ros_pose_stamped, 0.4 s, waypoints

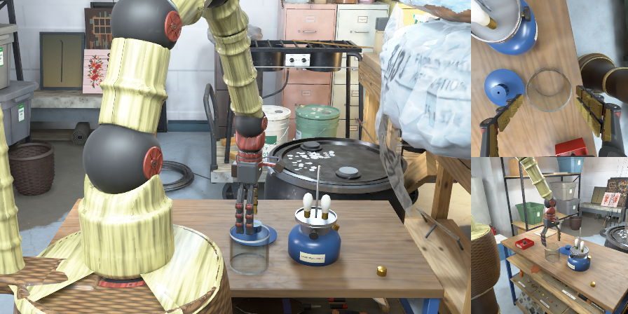R 532 -178 139, 0 -1 -100, -99 12 0, 109. Camera -780 -264 810, 93 9 -35, 10 -100 1
pose: {position: {x: 0.5318, y: -0.1783, z: 0.1389}, orientation: {x: 0.663, y: -0.749, z: 0.001, w: 0.004}}
gripper: {position: 0.1094}

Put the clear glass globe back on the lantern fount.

pose: {position: {x: 0.5312, y: -0.1781, z: 0.1344}, orientation: {x: 0.663, y: -0.748, z: 0.000, w: 0.000}}
gripper: {position: 0.1320}
